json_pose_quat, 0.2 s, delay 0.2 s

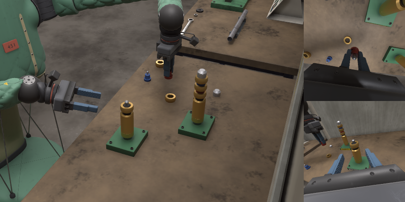R 724 -239 163, 86 46 -19, 47 -88 0, 65. L 821 70 148, 0 0 -100, 7 -100 0, 21. Camera 1404 -1093 914, -40 72 -57, 87 50 2
{"right": {"position": [0.724, -0.239, 0.163], "rotation": [0.156, -0.749, -0.187, -0.616], "gripper": 0.065}, "left": {"position": [0.821, 0.070, 0.148], "rotation": [0.001, -0.999, -0.037, 0.002], "gripper": 0.021}}

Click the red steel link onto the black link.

{"right": {"position": [0.782, -0.209, 0.150], "rotation": [0.155, -0.749, -0.187, -0.616]}, "left": {"position": [0.817, -0.025, 0.185], "rotation": [-0.001, -0.999, -0.036, 0.002], "gripper": 0.000}}
